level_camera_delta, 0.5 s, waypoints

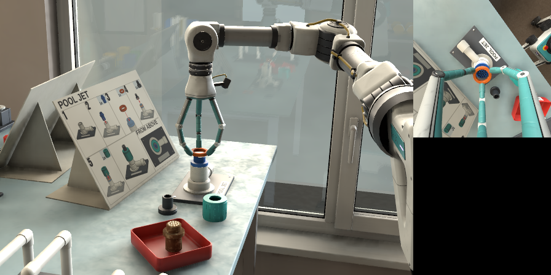R -9 516 1460, 0 100 0, 7 0 -100, 40, tips 0 -26 199, 23 14 199, -24 14 199. Base. Camera 638, 1 31 95, 100 -2 0

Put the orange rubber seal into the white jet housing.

R500504502500498500485t500510498i486491496m515492496 B500500500
